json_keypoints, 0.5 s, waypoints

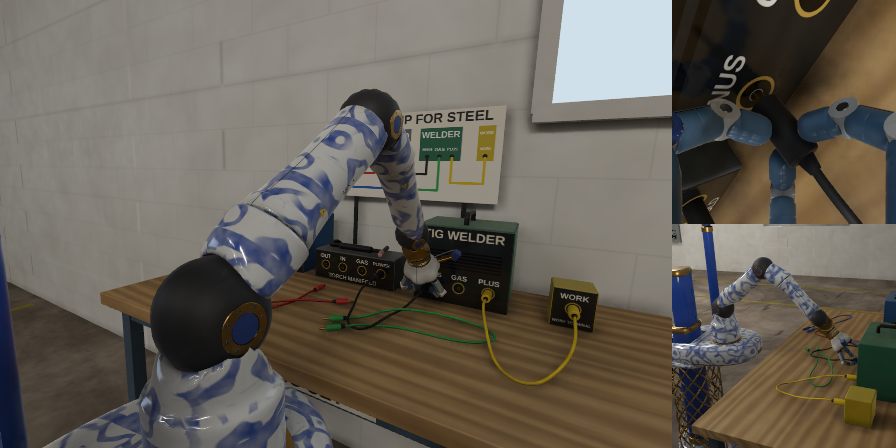R 738 -126 909, 70 -8 -71, -70 9 -71, 20, tips 0 -17 129, 16 9 132, -16 8 132. Base. Camera -186 -229 1216, 91 38 -15, 38 -92 2
{"arm": {"points": [653.8, -116.5, 993.6, 752.2, -128.2, 923.0, 724.3, -124.7, 894.8], "thumb": [0.0, -17.4, 129.4], "index": [15.9, 9.1, 131.6], "middle": [-16.2, 8.2, 131.6]}, "base": [0.0, 0.0, 0.000]}

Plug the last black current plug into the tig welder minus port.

{"arm": {"points": [654.3, -117.4, 979.4, 758.6, -128.5, 920.0, 746.6, -127.2, 902.5], "thumb": [0.0, -8.7, 125.3], "index": [-7.3, -3.5, 111.5], "middle": [7.7, -2.8, 111.5]}}
